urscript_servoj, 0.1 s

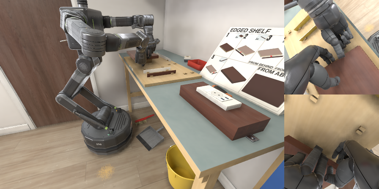R joints 70 50 -79 108 -77 62 -56, 396 -58 918, -23 94 -26, 11 -24 -96, 12, tips 18 28 106, 17 66 107, 6 44 74, -10 40 66, -21 39 59. L joints 92 11 -90 87 88 -80 6, 433 -30 942, -16 43 -89, -32 83 46, 43, tips 15 -18 125, 23 -76 125, 6 -76 126, -10 -40 66, -21 -39 60. Torso joints 288. Base. Camera 477 -1009 1147, -8 87 -49, 100 7 -3
servoj([1.2288, 0.8700, -1.3847, 1.8890, -1.3379, 1.0867, -0.9735]) # right
rq_move(222) # right
set_thumb([0.018, 0.028, 0.106]) # right
set_index([0.017, 0.066, 0.107]) # right
set_middle([0.006, 0.044, 0.074]) # right
set_ring([-0.010, 0.040, 0.066]) # right
set_little([-0.021, 0.039, 0.059]) # right
servoj([1.6104, 0.1965, -1.5714, 1.5114, 1.5444, -1.4036, 0.1132]) # left
rq_move(140) # left
set_thumb([0.015, -0.018, 0.125]) # left
set_index([0.023, -0.076, 0.125]) # left
set_middle([0.006, -0.076, 0.126]) # left
set_ring([-0.010, -0.040, 0.066]) # left
set_little([-0.021, -0.039, 0.060]) # left
set_torso([0.288])
set_base([0.000, 0.000, 0.0000])

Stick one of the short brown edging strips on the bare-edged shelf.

servoj([1.2287, 0.8704, -1.3854, 1.8924, -1.3400, 1.0857, -0.9709]) # right
set_thumb([0.018, 0.027, 0.106]) # right
servoj([1.6111, 0.2011, -1.5745, 1.5179, 1.5440, -1.4101, 0.1156]) # left
rq_move(148) # left
set_index([0.023, -0.073, 0.125]) # left
set_middle([0.006, -0.074, 0.125]) # left
set_ring([-0.010, -0.040, 0.065]) # left
